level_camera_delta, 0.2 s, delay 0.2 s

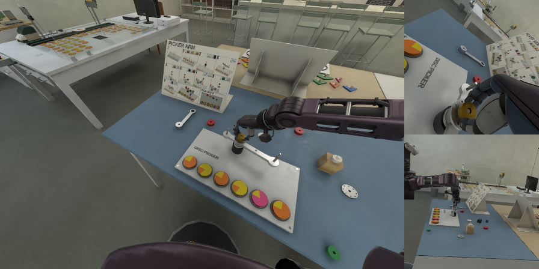R 152 407 321, 1 100 0, -67 1 75, 20, tips 11 23 104, 20 56 105, 5 55 104, -8 34 50, -18 33 46. Base. Camera 512, 0 78 63, 100 0 0

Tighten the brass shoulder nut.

R500500501500577501485t506521493i499489497m500491496r500501498l500501498 B500500500
